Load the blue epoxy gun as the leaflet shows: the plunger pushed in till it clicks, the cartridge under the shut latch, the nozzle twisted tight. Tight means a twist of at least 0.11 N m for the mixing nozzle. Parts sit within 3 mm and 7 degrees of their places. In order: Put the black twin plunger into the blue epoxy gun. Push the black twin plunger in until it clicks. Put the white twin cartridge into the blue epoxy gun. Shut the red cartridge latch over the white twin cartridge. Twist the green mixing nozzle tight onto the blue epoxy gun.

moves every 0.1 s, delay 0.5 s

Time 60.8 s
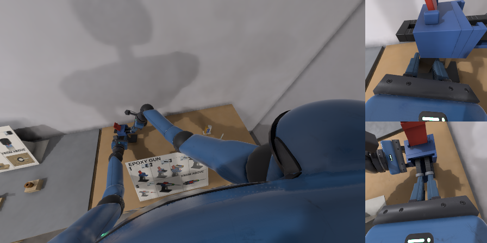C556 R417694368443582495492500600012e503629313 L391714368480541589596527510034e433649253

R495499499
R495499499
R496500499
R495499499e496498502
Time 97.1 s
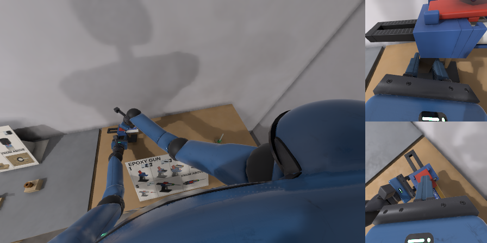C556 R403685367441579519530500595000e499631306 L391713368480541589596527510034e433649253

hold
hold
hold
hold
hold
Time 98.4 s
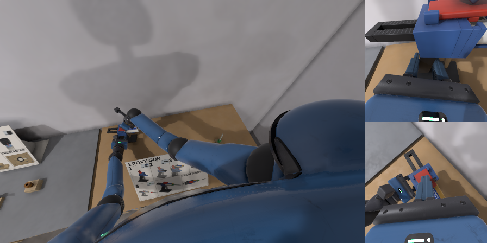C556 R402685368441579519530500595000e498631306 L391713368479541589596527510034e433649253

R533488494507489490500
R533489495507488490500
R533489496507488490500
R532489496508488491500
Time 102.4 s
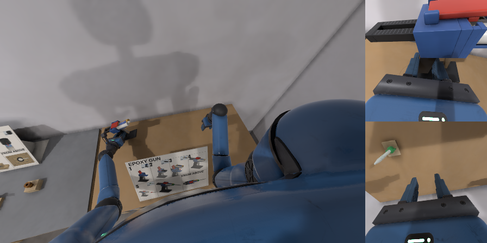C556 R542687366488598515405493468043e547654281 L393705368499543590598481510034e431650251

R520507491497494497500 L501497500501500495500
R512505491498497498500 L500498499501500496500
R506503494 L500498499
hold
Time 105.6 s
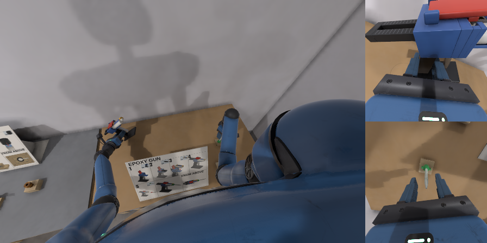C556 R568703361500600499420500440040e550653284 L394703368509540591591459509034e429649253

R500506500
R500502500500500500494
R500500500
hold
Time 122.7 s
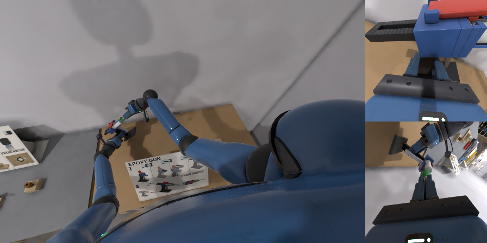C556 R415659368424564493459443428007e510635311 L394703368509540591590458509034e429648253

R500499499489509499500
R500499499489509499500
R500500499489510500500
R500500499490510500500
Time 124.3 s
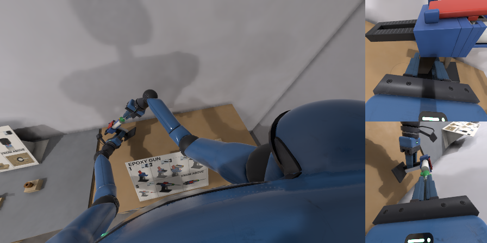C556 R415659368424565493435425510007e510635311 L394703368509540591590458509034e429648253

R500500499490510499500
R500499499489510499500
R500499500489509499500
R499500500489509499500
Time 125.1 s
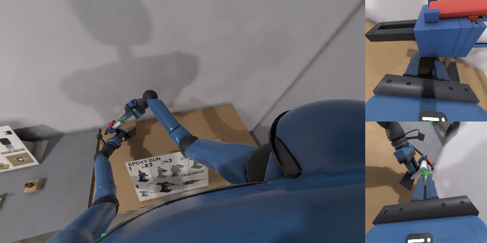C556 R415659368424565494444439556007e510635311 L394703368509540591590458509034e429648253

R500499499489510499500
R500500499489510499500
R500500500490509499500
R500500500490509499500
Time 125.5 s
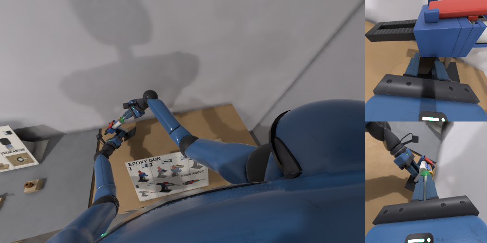C556 R415659368424564494451449571007e510635311 L394703368509540591590458509034e429648253

R500500499489510499500
R500500499489510499500
R500500499489509499500
R500500499491507499500
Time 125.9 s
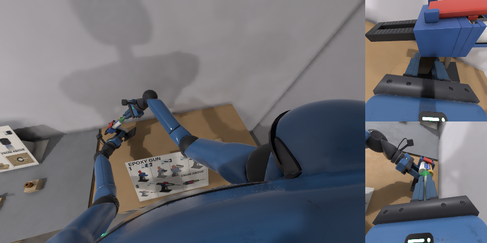C556 R415659368424565494462463585007e510635311 L394703368509540591590458509034e429648253

R500500499495505500500
R500500499496504500500
R500500499496503499500
R501499499501499500500 L500498499500500500500
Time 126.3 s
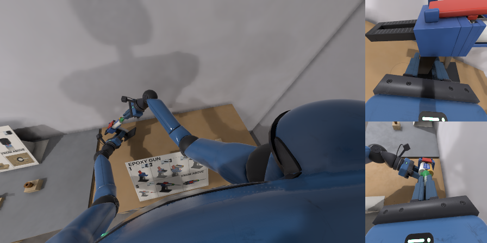C556 R415659368424565494475479594007e510635311 L394703368509540591590458509034e428648253

hold
hold
hold
hold
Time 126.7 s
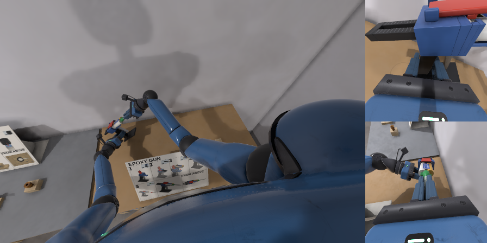C556 R415659368424564494483489598007e510635311 L394703368510540591590458509034e428648253

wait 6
R501499499499501500500
hold
R500499499
hold
R500499499499501500500
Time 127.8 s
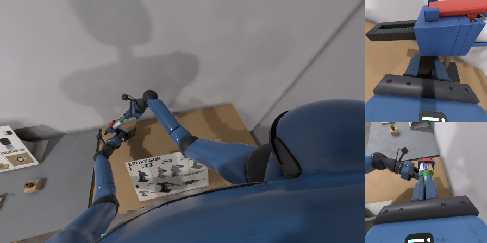C556 R415659368424564494482488598007e510635311 L394703368510540591591458509034e428648253

hold
R501499500499501500500
hold
hold
hold
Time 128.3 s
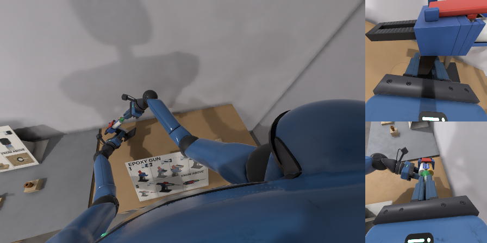C556 R415659368424565494484489598007e510635311 L394703368510540591590458508034e428648253

R501499499499501500500
hold
hold
hold
R500500499
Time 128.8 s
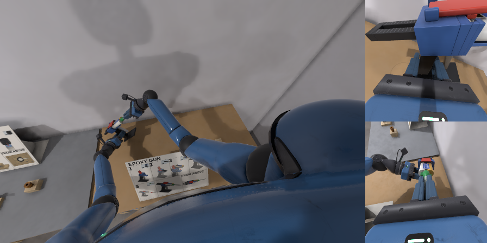C556 R415659368424564494484490598007e510635311 L394703368510540591591458508034e428648253

hold
hold
R500499499499501500500
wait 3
R501499499499501500500
hold
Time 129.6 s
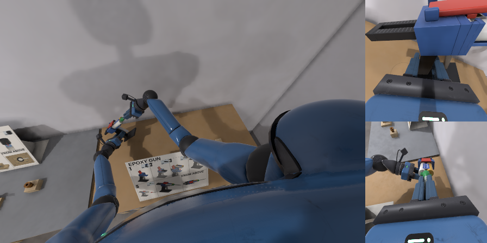C556 R415659368424564494485491598007e510635311 L394703368510540591590458508034e428648253

hold
hold
hold
hold
R500499499499501500500
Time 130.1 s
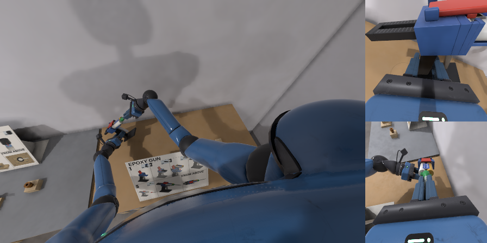C556 R415659368424564494486492599007e510635311 L394703368510540591591458508034e428648253

hold
R501499499499501500500
hold
R501500499499501500500
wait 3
R500499499499501500500
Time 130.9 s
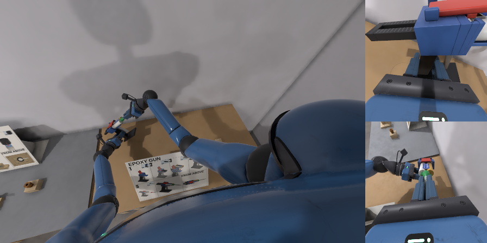C556 R415659368424564495487493599007e510635311 L394703368510540591591458508034e428648253

hold
hold
R501500499499501500500
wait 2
L500498499
hold
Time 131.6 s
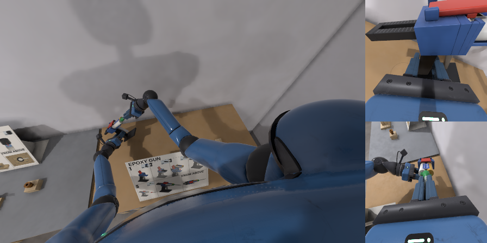C556 R415659368424564495488494599007e510635311 L394703368510540591591458508034e428648253

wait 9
R501499499
R501498499
R502498499
hold
hold
R502498500
hold
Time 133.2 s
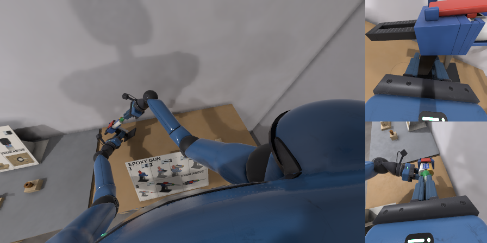C556 R415659368423564495489495599007e510635310 L394703368510540591591458508034e428648252

R500499499 L500498499
hold
hold
hold
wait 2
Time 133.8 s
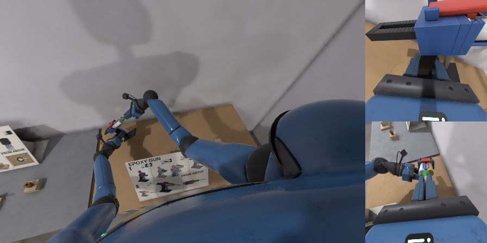C556 R415659368423564495489495599007e510635310 L394703367510540591591459508034e429649252

R501500500
hold
R501499500499501500500
L500498500501500500500
hold
R500499499499501499500 L500499499
hold
R500500499499501500500
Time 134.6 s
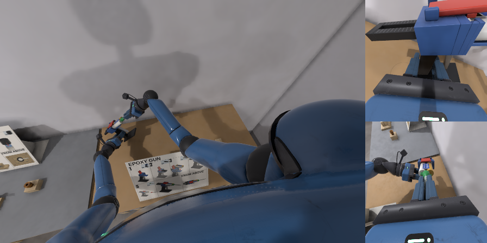C556 R415659368423564494489496599007e510635311 L394703367510540591591458508034e429649252

R501500499
R501499500499501500500
L501498500500499500500
hold
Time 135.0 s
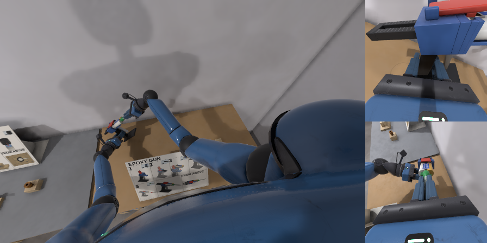C556 R415659369424565495490497599007e510635311 L394703368510539591591459507034e428648252

hold
hold
hold
hold
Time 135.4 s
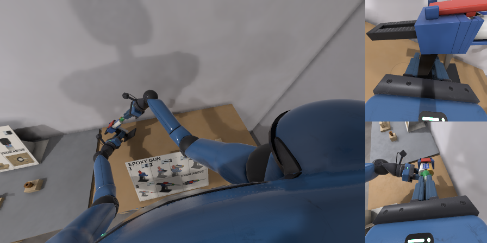C556 R415659369424564495491498600007e510635311 L394703367511539591591459507034e428648252

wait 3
R501499498499501500500
hold
R500499497499501500500
R500499497498501500500
hold
R501500498499501500500 L500499500
hold
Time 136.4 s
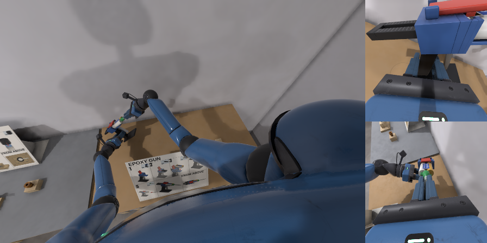C556 R416659369424564495491498600007e510635311 L394703367511539591591458507034e428649252

R500499498
R500499498
hold
R500500498499501500500
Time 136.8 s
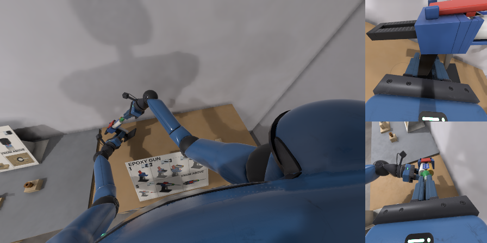C556 R415659368424564495493499600007e510635310 L394703367511539592591458507034e429649252

hold
hold
R501500498498500500500
hold
hold
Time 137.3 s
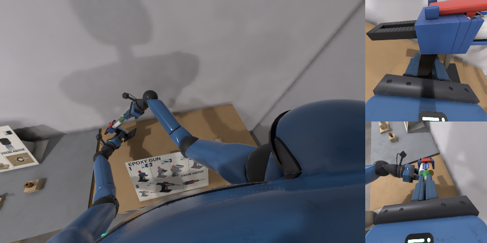C556 R415659368424564495494499600007e510635310 L394703367511539592591458507034e428649252

R500499498499501500500
R500499498498501500500
R500500497498501500500
R501500497498501500500
hold
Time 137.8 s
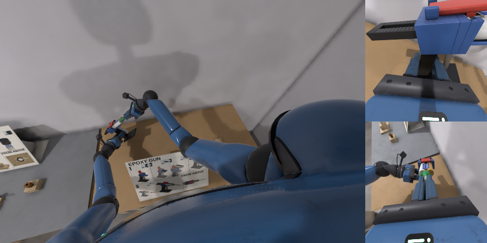C556 R415659368424564495494500600007e510635310 L394703367511539592591458507034e429649252

R501500498498501500500
hold
R500500498498500499500
R500500498498501499500
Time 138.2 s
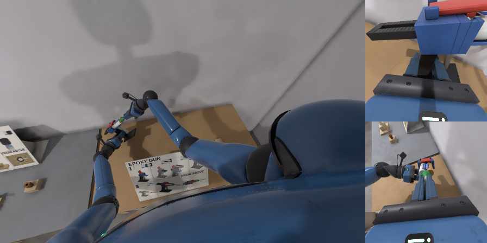C556 R415659368424564495495501600007e511636310 L394703367511539592591458507034e429649252

R501500498498501500500
R501500498
R501500498498500500500
hold
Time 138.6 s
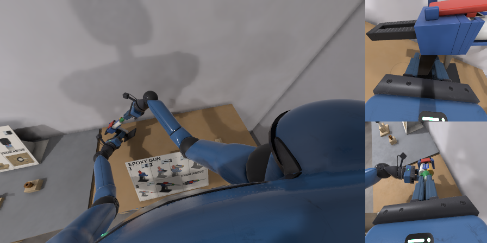C556 R415659368423564496497503600007e511636309 L394703367511539592591458507034e429649252

hold
R500500498499500499500
hold
hold
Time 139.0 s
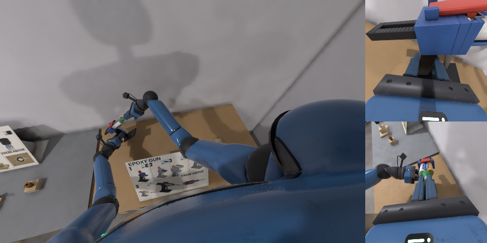C556 R415659367423564496498504600007e511636309 L394703367511539592591458507034e429649252

hold
hold
R501500499499500500521
R501500500
hold
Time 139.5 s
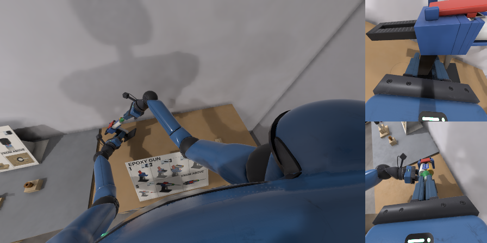C556 R415659367424564496498505600007e511636309 L394703367511539592591458507034e429649252

R500499500
R501498500
R503498500
R507496500
R510492500
R513488500
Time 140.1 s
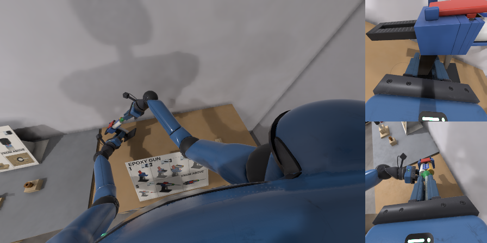C556 R415659368423564495498505600020e511636310 L394703367510539591591458508034e429649252

R517485501
R521483501
R523481501
R524479502
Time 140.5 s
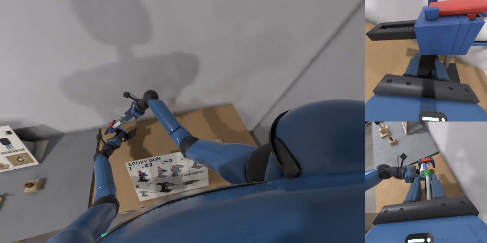C556 R417658368424564495498506600028e511636310 L394703368510540591591459508034e429649252

R524478503
R522480502
R519482501
R517485500
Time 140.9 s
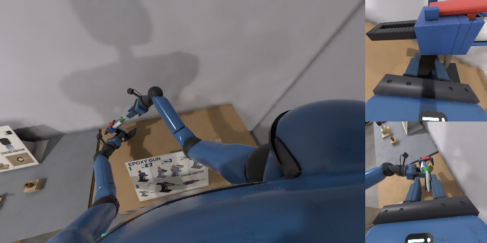C556 R424652368424564495499506600028e514637310 L394703368510540591591459508034e429649252

R513488500
R509492500
R505495499
R503497499
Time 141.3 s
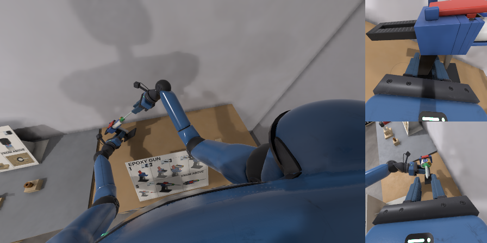C556 R434643370424564495499506600028e518638311 L394703368510540591591459508034e429649252

hold
hold
R500500499
hold
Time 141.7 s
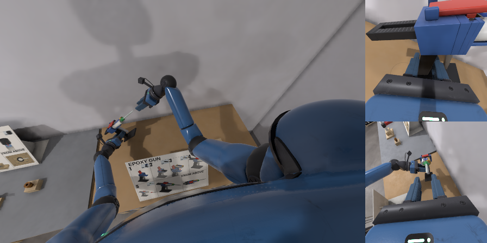C556 R440638370424564495499506600028e520638312 L394703368510540591591459508034e429649252

hold
hold
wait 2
L500499500501500502500
L500499500501500504500
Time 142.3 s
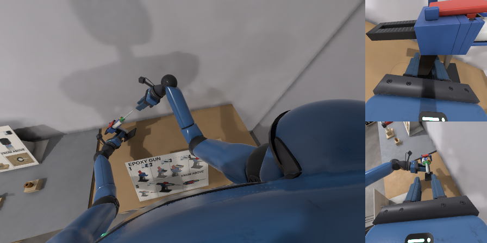C556 R441637370424564495498506600028e520638312 L394703368510540591591459508034e429649252

L500500501501500505500
L499500501502500507500
L499501502502499509500
L499502502502499510500
L499501502503499511500
L499500501503499510500
L500501499502499510500
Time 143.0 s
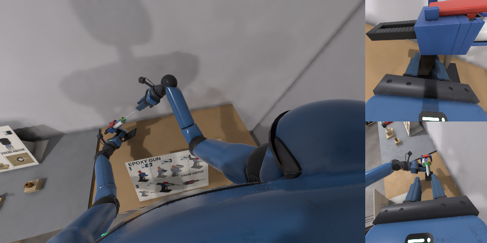C556 R441637370424564495498506600028e520638312 L394704368508539592593463508034e429649252

L500501499501499511500
L500502499500500511500
L499502499499500510500
L499502498499500510500
